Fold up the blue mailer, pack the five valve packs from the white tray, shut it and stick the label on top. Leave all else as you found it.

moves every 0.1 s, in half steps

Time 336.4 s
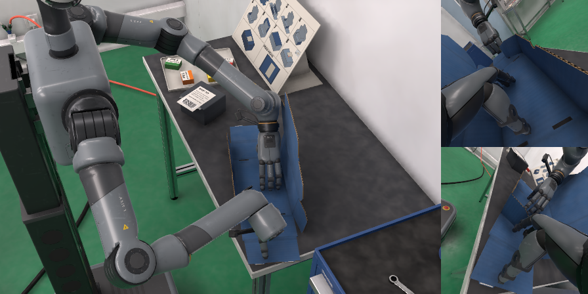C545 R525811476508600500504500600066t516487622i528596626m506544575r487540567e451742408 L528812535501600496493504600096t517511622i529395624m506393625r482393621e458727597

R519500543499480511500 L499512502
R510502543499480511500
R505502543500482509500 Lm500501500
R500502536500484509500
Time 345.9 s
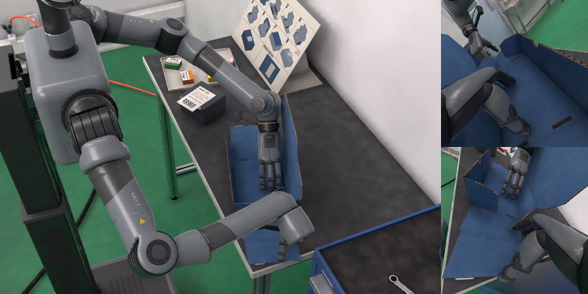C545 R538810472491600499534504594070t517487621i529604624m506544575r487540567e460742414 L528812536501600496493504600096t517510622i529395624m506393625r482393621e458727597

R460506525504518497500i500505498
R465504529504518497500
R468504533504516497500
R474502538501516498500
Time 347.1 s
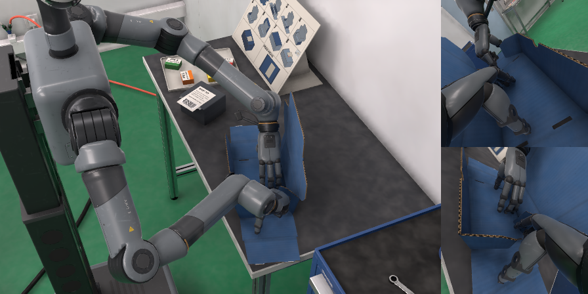C545 R529811493497600502561500579072t517487621i529608623m506544575r487540567e448752416 L528812535501600496493504600096t517510622i529395624m506393624r482393621e458727596

R512500513
Ri500501499 Lm500502501
Ri500500499
hold
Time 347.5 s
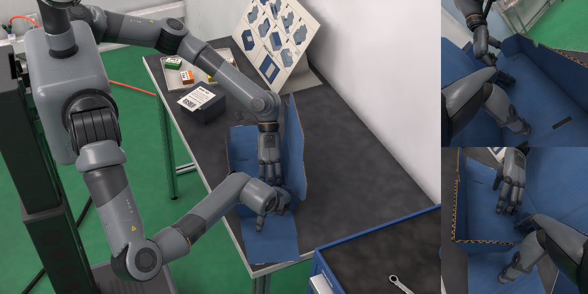C545 R530811494497600502561500579071t517487621i529605624m506544575r487540567e450753417 L528812535501600496493504600096t517510622i529395624m506393624r482393621e458727596

Ri500502499
hold
R501502498
R496502494
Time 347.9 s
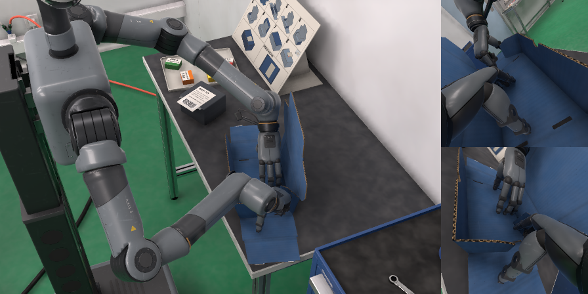C545 R530811494497600502561500579070t517487621i529604624m506544575r487540567e450753417 L528812535501600496493504600096t517510622i529395624m506393624r482393621e458727596

R492502485500498500500
R490502475502492501500
R494502468501488503500i500505498
R499502462501486503500
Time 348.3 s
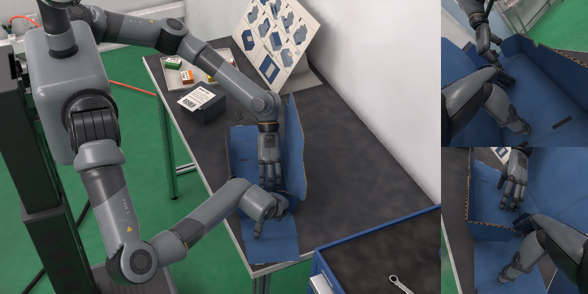C545 R528811488496600502556500583070t517487621i529604624m506544575r487540567e448749413 L528812535501600496493504600096t517510622i529395624m506393625r482393621e458727596

R506504458503486504500
R512502459503486504500i500502499
R513498457501486503500t500502501i500499500
R506494458502490501500
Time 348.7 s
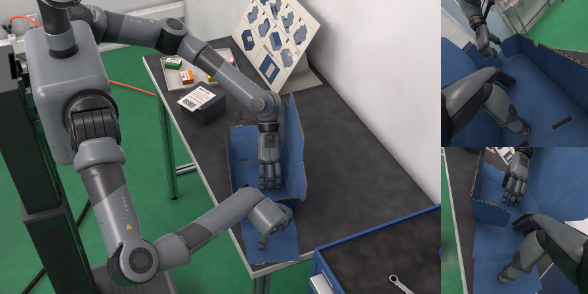C545 R530810479495600503547500588068t517488622i529602625m506544575r487540567e450743409 L528812535501600496493504600096t517511622i529395624m506393625r482393621e458727597

R496490455504494497500t500507502i500497500
R482490444508494493500i500497500
R464494434515494488500t500509501i500498499
R441500439521494486500
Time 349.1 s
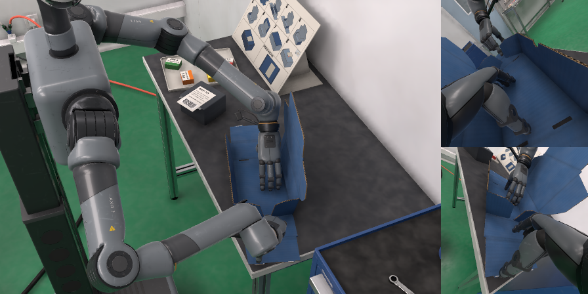C545 R524808467501599512543489590057t517496624i528596626m506544575r487540567e441738403 L528812535501600496493504600096t517511622i529395624m506393625r482393621e458727596

R426502451525496486500t500508500i500497499
R421504457527496487500t500508497i499492496
R431508463528496485500i499489492
R456520476528498485500t500505493i499489488
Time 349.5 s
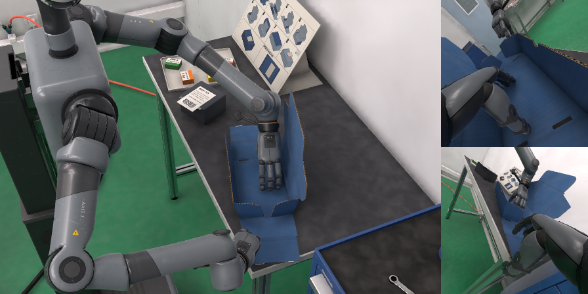C545 R508809458513594531537466586042t517506621i527585620m506544575r487540567e419738402 L528812535501600496493504600096t517510622i529395624m506393625r482393621e458727596

R480534487527498487500t500504493i500496493
R495544497522498491500t500504493i500497494 L499514502
R502540501516500495500t500504493
R502524501t500502500i500497499
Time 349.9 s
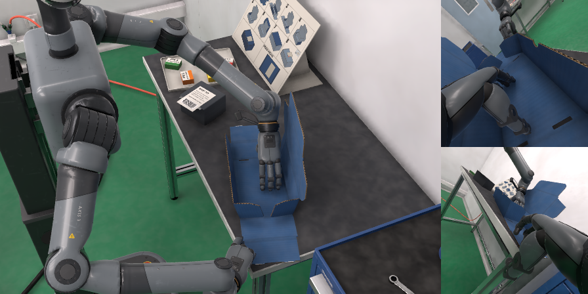C545 R507817458519587545534451580034t517511612i527580612m506544575r487540567e414748410 L528812535501600496493504600096t517511622i529395624m506393625r482393621e458727596

R502508501t500499500i500499499 L499512502
Rt500501498
Lm500502501
hold
L495512502
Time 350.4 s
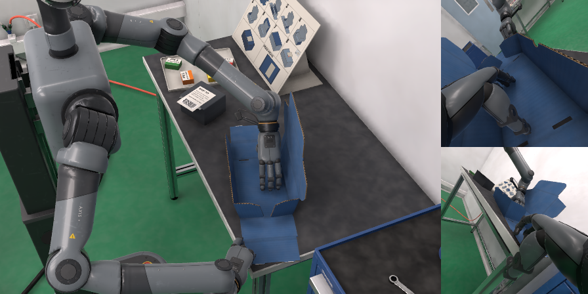C545 R507817458519587545534451580033t517512610i527579611m506544575r487540567e415749410 L528812535501600496493504600096t517510622i529395624m506393625r482393621e458727596

L490512502
L484512501
L480512499
L474512498
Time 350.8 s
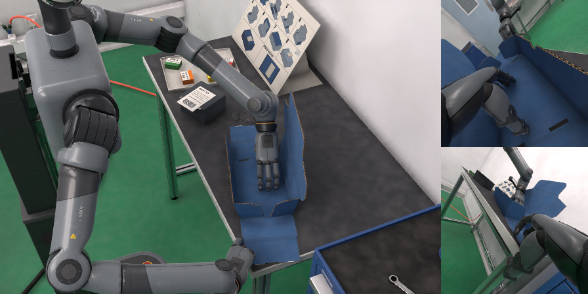C545 R507817458518587545534452580033t517512610i527580611m506544575r487540567e415749410 L526812535501600496493504600096t515510621i529395624m506393625r482393621e457726599

L473514500
L473514500t503498501
L471514499t504498501
L473514500t505498501
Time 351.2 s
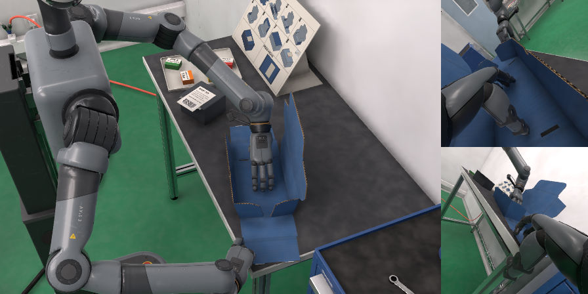C545 R507817458518587545534452580033t517512610i527579611m506544575r487540567e415749410 L522812535502600496493504600096t515511621i529395624m506393625r482393621e455726603

L475514501
Lt505498500
Lt505498500
Lm500503500
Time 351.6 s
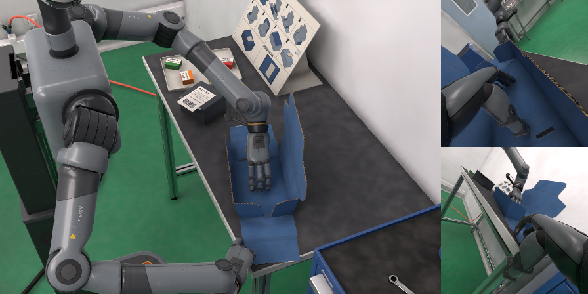C545 R507817458518587545534452580033t517512610i527580611m506544575r487540567e415749410 L520812535502600496493504600096t516510621i529395624m506392625r482393621e454725604

Lt505498501
Lt505498501
Lt506498501
hold
Lm500503501
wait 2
L495514502
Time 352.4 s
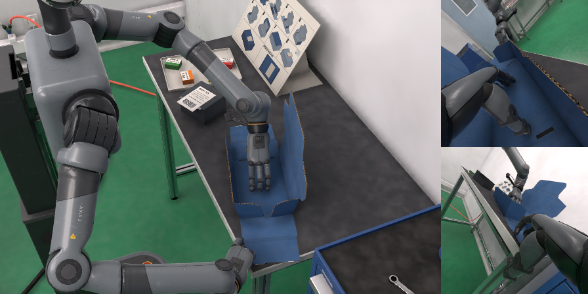C545 R507817458518587545534452580033t517512610i527580611m506544575r487540567e415749410 L520812535501600496493504600096t518511621i529395624m506393624r482393621e455725604

L497514501
hold
Lt503498500
Lt503498501
hold
Lt502497501
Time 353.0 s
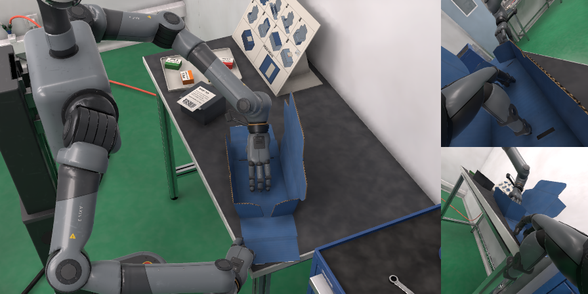C545 R507817458518587545534452580033t517512610i527580611m506544575r487540567e415749410 L520812534501600496494504600096t519512621i529395624m506394624r482393621e455726604

Lm500502502
R506496496t500499502i500502502
R515488488500504496500
R531480480501508494500t500498503i500503504 Lt501498501
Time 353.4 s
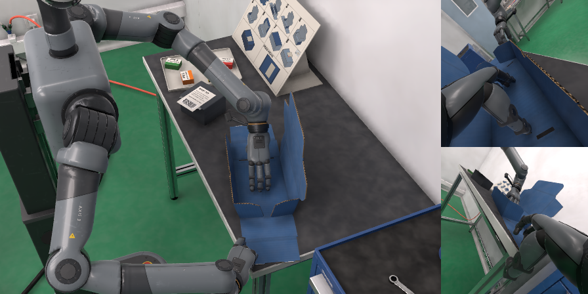C545 R509815456521587544535451580035t517511612i527581613m506544575r487540567e415749410 L520812535501600496494504600096t518511622i529395624m506393625r482393621e455726604

R550478481501512489500t500498503 Lm500502500
R566484489500516487500
R573496501500518487500t500499501 Lt501497500
R578502510498518486500e533522515
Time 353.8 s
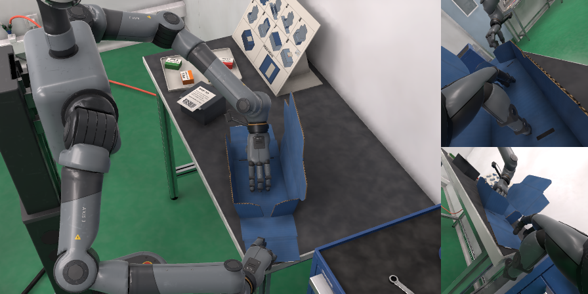C545 R524812455534584542539447575037t517510615i527583616m506544575r487540567e418752413 L520812534501600496493504600096t518512621i529395624m506394625r482393621e455726604

R578504515497516485500 Lt500496501
R575508516496514487500
R573512524496512491500
R565512526496510494500 Lt500496501
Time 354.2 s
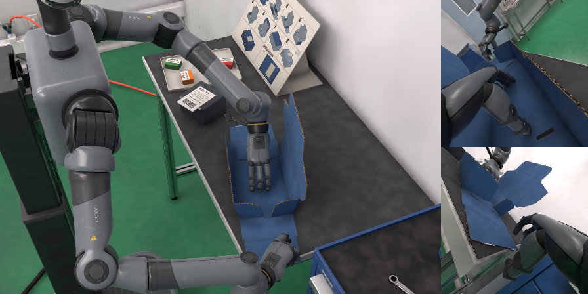C545 R540814459545582536542445573037t517509614i527583616m506544575r487540567e428757417 L520812534501600496493504600096t518511622i529395624m506393625r482393621e455726604

R550510525496506494500 Lm500501501
R530508520497504496500
hold
R504500502
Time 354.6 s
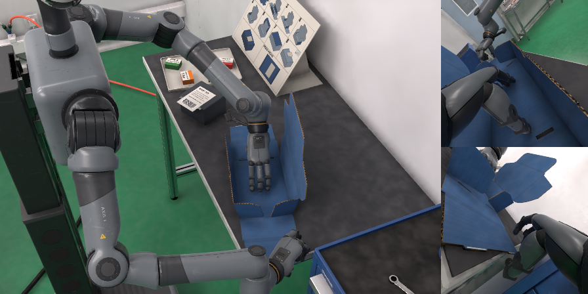C545 R546815462547581534542445572037t517509614i527583616m506544575r487540567e433759420 L520812535501600496493504600096t518510622i529395624m506393625r482393621e455726604

Lt500497501
hold
Lt499496501
Lm500501500
Lt499497500
hold
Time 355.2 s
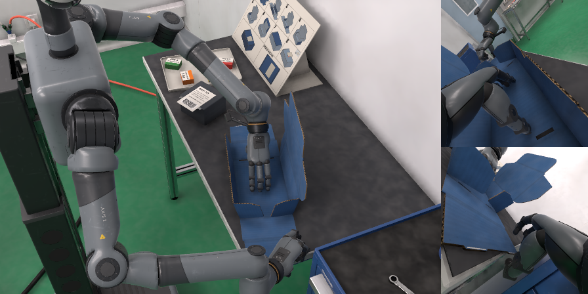C545 R546815462548581534542445572037t517509614i527583616m506544575r487540567e433759420 L520812535501600496493504600096t517511622i529395624m506393624r482393621e455726604

hold
L496514503499500502500
hold
hold
L497514501
hold
hold
Lm500503501
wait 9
R504502500 Lm500503502
R508502502500498500500
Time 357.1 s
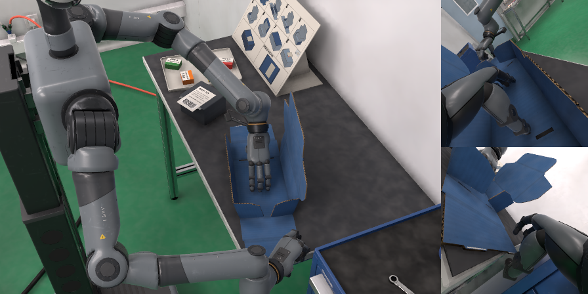C545 R546815462548581534542445572037t517509614i527583616m506544575r487540567e433759420 L520812535501600496493504600096t517511621i529395624m506393624r482393621e455726604

R511502505
R512502504500498500500
R513502505500496500500
R513502505 Lm500503500
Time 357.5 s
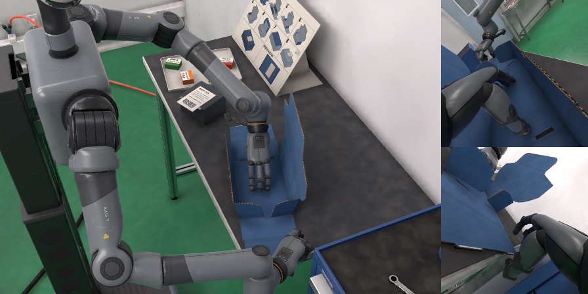C545 R548815463547581535540445573037t517509614i527583616m506544575r487540567e436760421 L520812535501600496493504600096t517511621i529395624m506393625r482393621e454726604

R512502506499498502500
R512502506e513494496
R512500506 Lt500497501
R510502507
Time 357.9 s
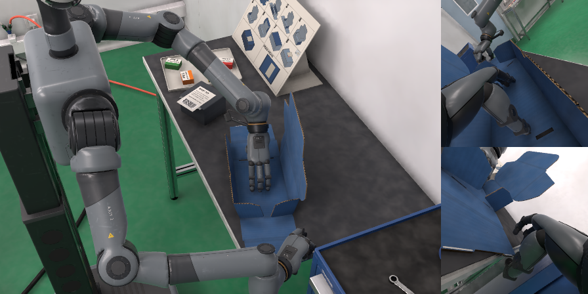C545 R550815464546582535540446574037t517509614i527583616m506544575r487540567e438759421 L520812535501600496493504600096t517511621i529395624m506393624r482393621e455726604

R509502509
R506502510 L498512504m500503501
R503500508
R500500509 L498514504
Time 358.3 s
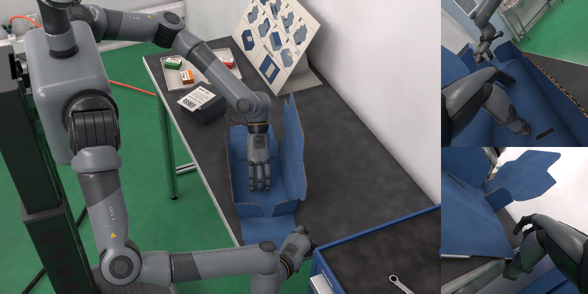C545 R551815466546582535540446574037t517509614i527583616m506544575r487540567e439759421 L520812534501600496493504600096t517511622i529395624m506393625r482393621e455726604

R498502508
hold
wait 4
R501502503
hold
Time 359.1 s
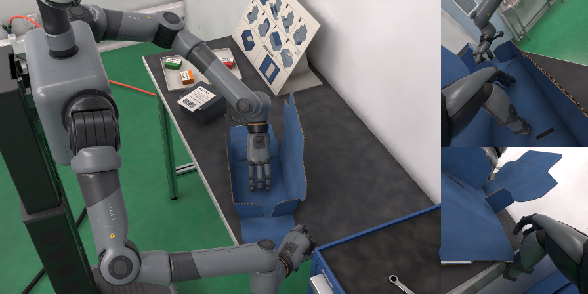C545 R551815467546582535540446574038t516509614i527583616m506544575r487540567e439759421 L520812535501600496493504600096t517511622i529395624m506393625r482393621e455726604

Rt501501500
hold
R502502501t502501500
hold
hold
Lm500502501
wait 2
Rt502500500
hold
R502496501
R502490501502500501500
R500486500
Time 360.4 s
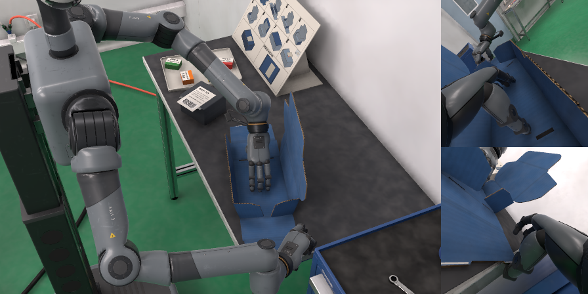C545 R551814467546581535540445574038t517509615i527583616m506544575r487540567e439759421 L520812535501600496493504600096t517511622i529395624m506393625r482393621e455726604

R500484500t502501500
R501482503
R499482506
R498484508500500500500
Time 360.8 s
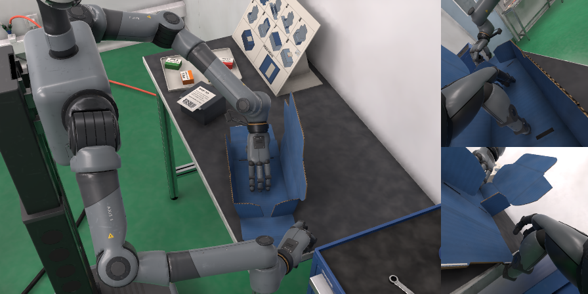C545 R550811467546581535540445574038t517508615i527583616m506544575r487540567e438758419 L520812535501600496493504600096t517511622i529395624m506393625r482393621e455726604

R497484510t502502499
R493480514499496502500
R487476516498492504500
R486474515499490506500t502502500
